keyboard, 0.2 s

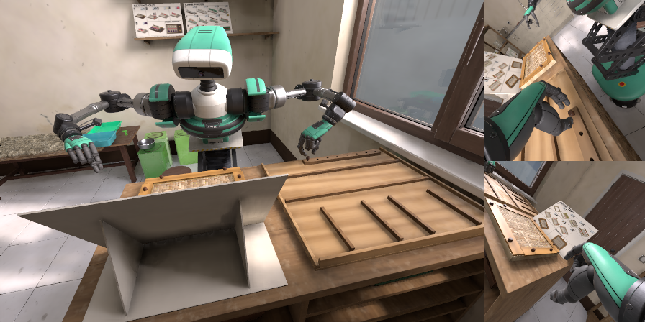R -507 363 632, 36 88 -32, 65 -48 -58, 50, tips 15 2 124, 15 91 125, 6 44 74, -9 40 66, -21 40 59. L 255 413 786, 0 100 0, 98 0 19, 24, tips 15 -27 124, 24 -66 126, 7 -66 125, -10 -40 66, -21 -39 59. Base. Camera 476, -2 49 87, 100 4 0

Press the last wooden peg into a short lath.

R> x1 L> x1
